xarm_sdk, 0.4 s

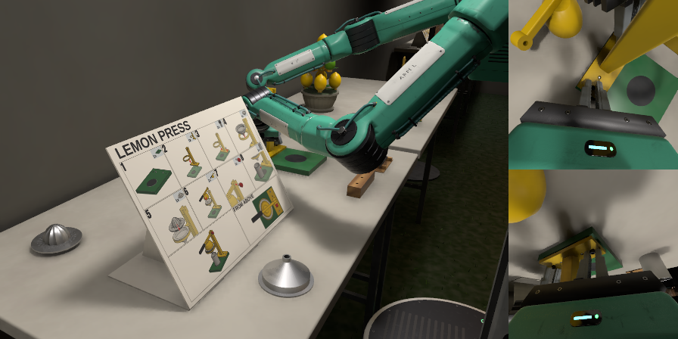R 645 -28 42, -46 23 -86, -45 -89 0, 9. L 655 81 42, 18 -49 -85, -94 -35 0, 9. Base. Camera 157 1221 500, 38 -84 -39, -91 -42 0
right.set_servo_cartesian([645.1, -28.1, 41.8, -179.9, 30.8, -26.7])
right.set_gripper_position(69)
left.set_servo_cartesian([655.3, 81.1, 42.5, 179.8, -31.4, -69.6])
left.set_gripper_position(69)
base.move(0.0, 0.0, 0.0)

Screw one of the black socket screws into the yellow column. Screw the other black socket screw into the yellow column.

right.set_servo_cartesian([644.4, -30.1, 41.6, -179.7, 30.7, -73.0])
right.set_gripper_position(0)
left.set_servo_cartesian([655.7, 78.8, 42.3, 179.7, -30.9, -114.9])
left.set_gripper_position(2)
base.move(0.0, 0.1, 0.1)
